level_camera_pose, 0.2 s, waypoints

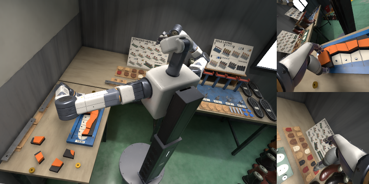R 313 689 1349, 0 100 0, -50 0 86, 96, tips 15 -12 123, 21 106 124, 4 106 125, -13 107 122, -28 104 102. L -234 972 809, 8 100 5, -95 9 -29, 60, tips 15 -9 124, 23 -85 125, 6 -84 125, -10 -43 56, -22 -41 51. Camera 1066, 11 68 73, 99 -16 0
R578672587500600500450500586096t500500500i500500500m500500500r500500500l500500500 L441743452508600505405509471060t500500500i500500500m500500500r500500500l500500500

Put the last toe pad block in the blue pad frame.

L443743449509600503401509486045t501481498i499509500m501509498l501501501
